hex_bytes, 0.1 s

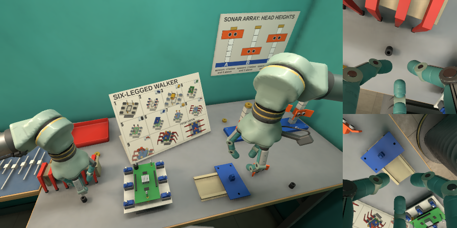R 206 382 290, 0 100 0, -84 0 -54, 34, tips 0 -25 147, 21 13 146, -22 13 147. L -281 509 287, 0 100 0, 50 0 87, 26, tips 0 21 146, 18 -10 147, -18 -11 147. Base. Head -13 38. Camera 605, 0 62 79, 100 0 0

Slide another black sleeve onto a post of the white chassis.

8008057FE800800800C1D8008008008008008008008008008107E68498007FF82CD1C800800800800800800800800800800800800800800
